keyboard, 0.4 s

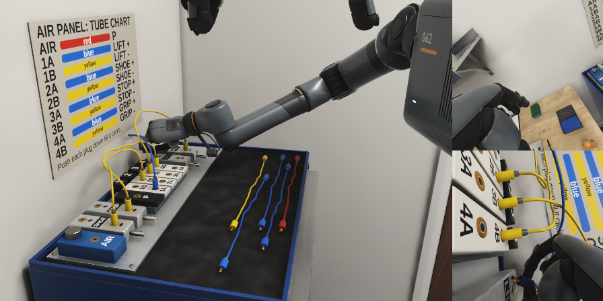R -207 400 1073, -51 68 53, -85 -32 -41, 0, tips 16 35 107, 25 56 109, 6 45 64, -14 43 57. L 43 11 320, 0 100 0, 100 0 -1, 96, tips 17 13 122, 29 -106 123, 6 -107 125, -18 -107 121. Base. Camera 453, 0 35 94, 100 0 0

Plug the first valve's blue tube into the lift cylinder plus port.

R> r7
